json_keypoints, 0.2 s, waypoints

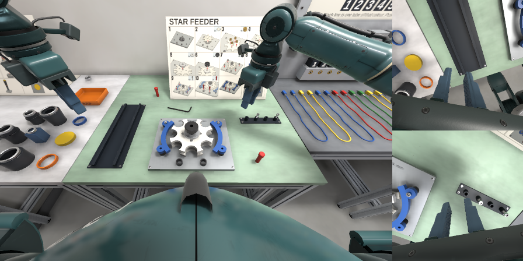R 476 -170 93, 1 2 -100, 64 -77 -1, 24. L 373 290 161, -1 -1 -100, -57 -82 1, 22. Base. Head 0 49. Camera 107 0 373, 66 0 -75, 0 -100 0
{"right": {"points": [474.4, -172.3, 213.0, 462.1, -152.7, 93.2, 490.1, -186.7, 92.9]}, "left": {"points": [373.6, 291.2, 280.8, 360.6, 272.9, 161.0, 384.8, 307.8, 160.6]}, "base": [0.0, 0.0, 0.000], "head": [0.001, 0.850]}

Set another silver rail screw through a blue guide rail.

{"right": {"points": [480.7, -215.6, 207.0, 466.7, -198.0, 87.1, 499.4, -227.5, 87.0]}, "left": {"points": [372.7, 291.1, 280.8, 359.7, 273.2, 160.9, 383.8, 308.2, 160.7]}, "base": [0.3, -0.1, 0.000], "head": [-0.001, 0.848]}
